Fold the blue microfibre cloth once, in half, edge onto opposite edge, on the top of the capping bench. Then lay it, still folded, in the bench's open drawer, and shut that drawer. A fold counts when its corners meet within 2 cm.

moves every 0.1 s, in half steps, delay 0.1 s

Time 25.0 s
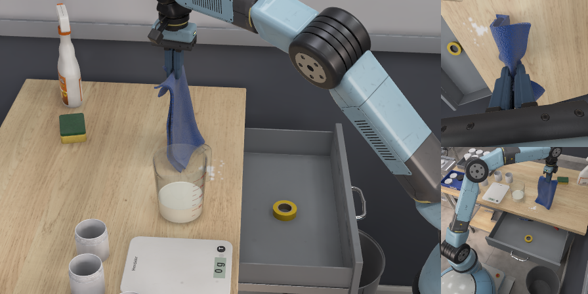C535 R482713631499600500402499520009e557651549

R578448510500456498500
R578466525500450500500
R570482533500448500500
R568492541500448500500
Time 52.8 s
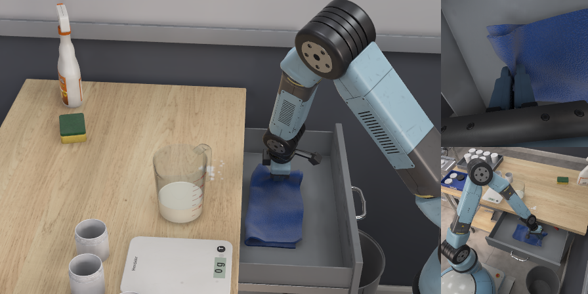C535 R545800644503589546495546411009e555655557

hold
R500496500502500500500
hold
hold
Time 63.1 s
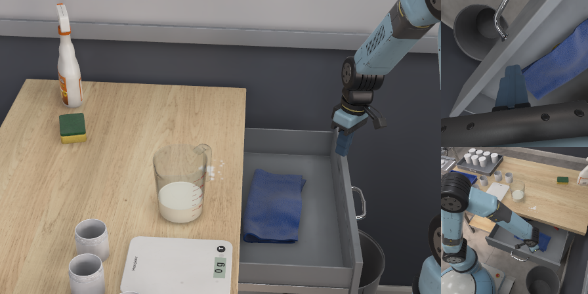C535 R587774639487599499427490432000e616631569

R550498557496544507500
R538498540499532506500
R520498521499516504500
hold
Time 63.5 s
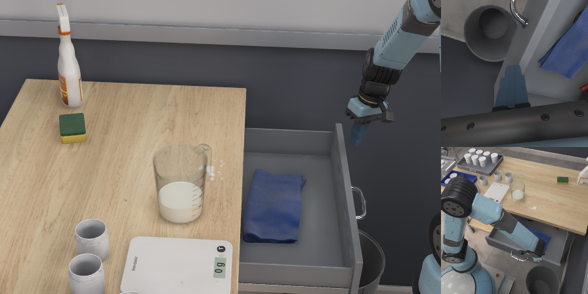C535 R596774648483598501414485452000e618633574

R500498500500500500500
hold
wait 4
R498498500
hold
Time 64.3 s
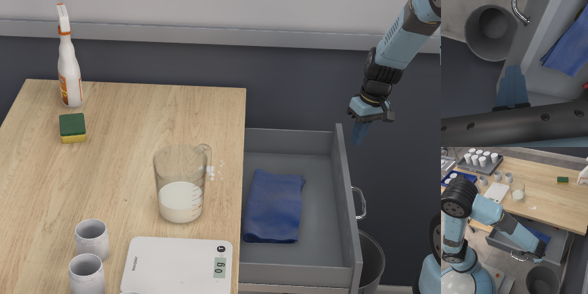C535 R596774648483598501413485452000e618633574

hold
hold
R504516499499510506500
R509538498495520511500
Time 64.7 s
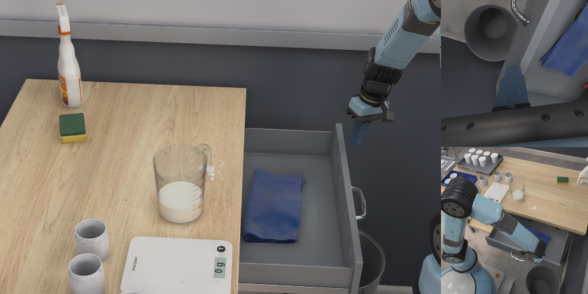C535 R595775647481598501413484454000e618633575

R515562499492528515500
R513572499492532519500
R512578501491534522500
R510574500491534522500
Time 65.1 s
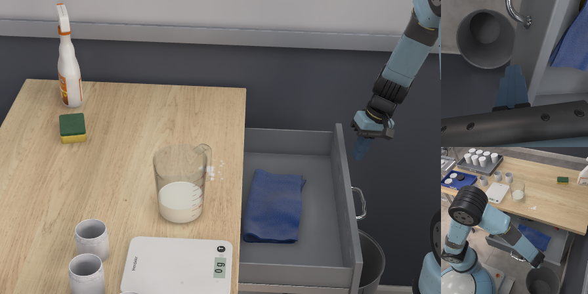C535 R598790647469595500408470475000e623639589

R498566501491532520500e556542575
R484556500491528520500e554542566
R463542501492524519500e540538555
R446528502493518519500e528534546
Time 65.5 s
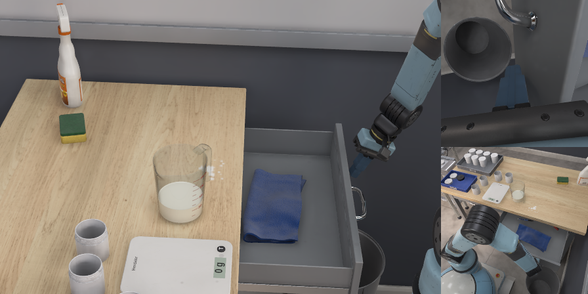C535 R594802648456590502410456497000e633648603

R429518504495514519500e523532540
R417514505497508522500
R402510506498504526500
R394506506499500529500
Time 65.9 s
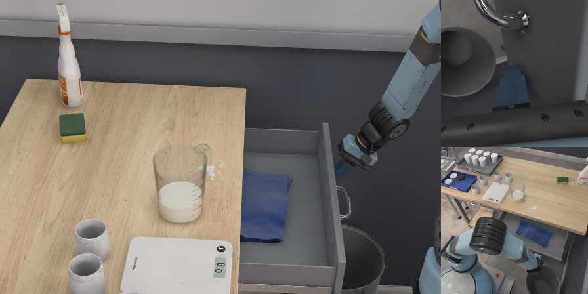C535 R578805649443582503418443504000e638655611

R390502505501500529500
R390502505503500530500
R392500505503500530500
R391500507501500529500
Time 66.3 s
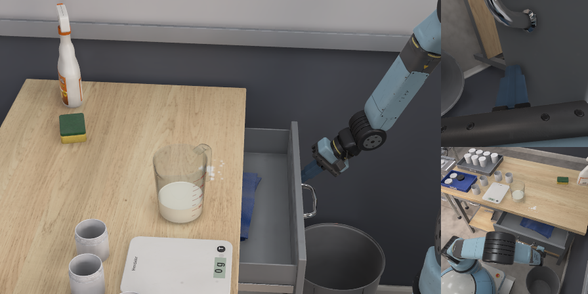C535 R555806650427568504432427503000e640666622

R394500506501500531500e486564552
R394500506501500531500e480568551
R398500507502500527500e471564545
R404500506503500523500e465556537
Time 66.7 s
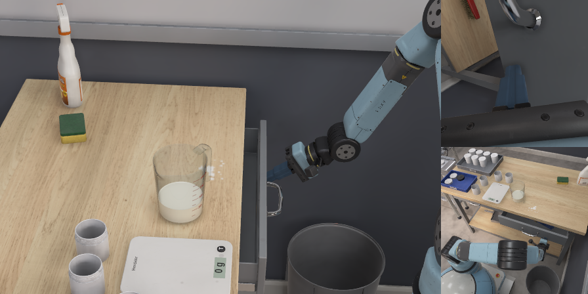C535 R533807651415552504448415503000e635679632

R415500505502500517500e461546528
R423498504502500511500e460534519
R432498502500500508500
R444498501
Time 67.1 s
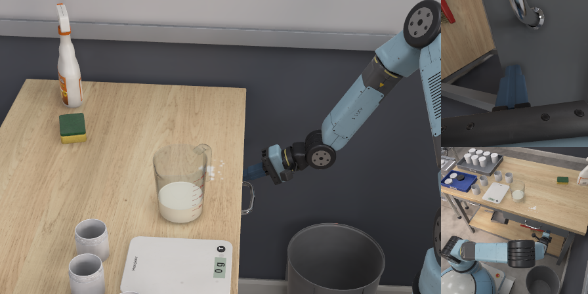C535 R517807652410544505456410502000e627687636

R469498501
hold
R502498500500500502500
hold
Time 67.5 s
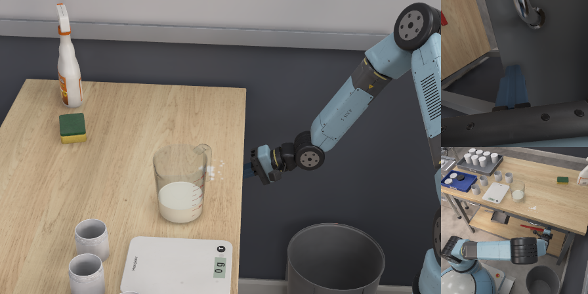C535 R513807652410542505458409502000e624688637

hold
R502496500
hold
R500496500
R496498501
R490498500
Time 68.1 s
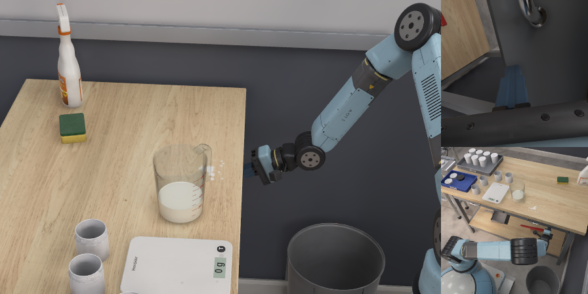C535 R513807652409542505458409502000e624688637

R488498499
R488496499
R489498502
R490498500
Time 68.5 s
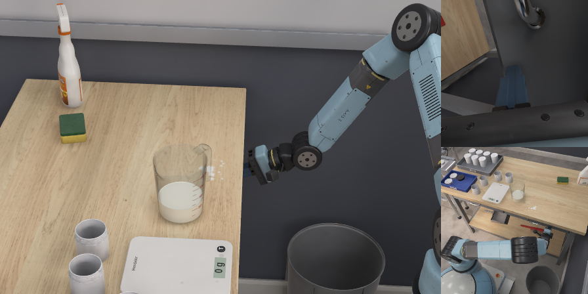C535 R510807652409542505458409502000e622689637

R490498500
R487496501
R500498500
hold
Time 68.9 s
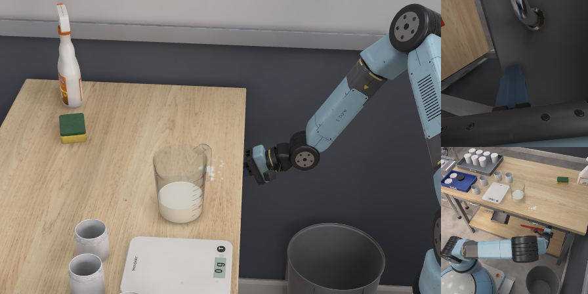C535 R509807652410543505458409502000e621688637

hold
hold
hold
hold
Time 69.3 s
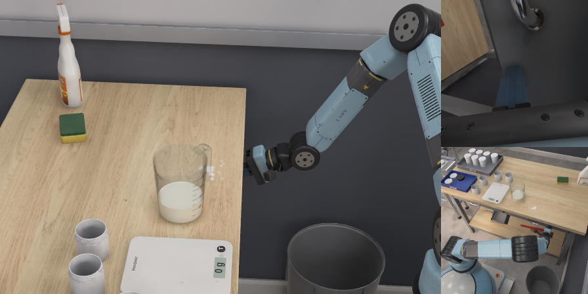C535 R509807652409542505458409502000e621689637

R521494499500500500540
R544490498500500500540
R568484498500500500540e549476491
R579482496500500500540e560474488
R589480496500500500539e563472484
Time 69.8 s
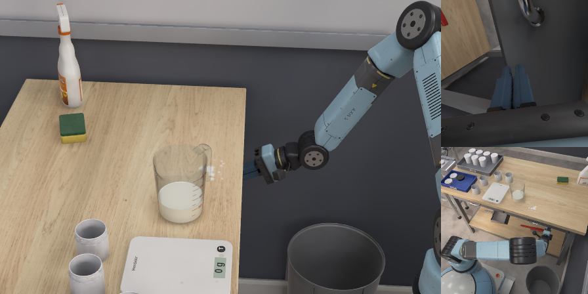C535 R519805652409542505458409503015e630684635

R583482495e558472483
R567486495e546478486
R546488496e531486489
R525494500e518494494
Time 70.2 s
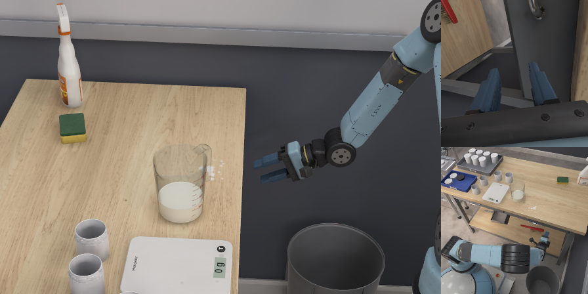C535 R535802651409542505458409502050e640679632

hold
R500498500
hold
hold
R477502501500500500460
